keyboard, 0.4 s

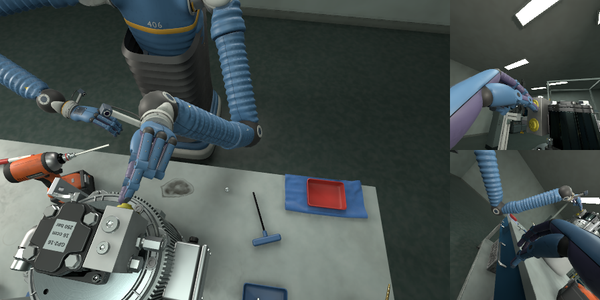R -418 796 505, 58 79 -21, 74 -62 -27, 30, tips 15 19 144, 23 64 142, 6 64 142, -11 65 137. L -145 360 114, -20 5 -98, -55 82 15, 0, tips 16 -30 144, 16 -52 141, 6 -36 72, -9 -35 58. Camera 837, 1 88 47, 100 -1 0

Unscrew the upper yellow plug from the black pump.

R> x1 L> a2 f1 k8 l46 z8 thumb -1 5 0 index -1 -6 1 middle 1 2 6 ring 0 3 10
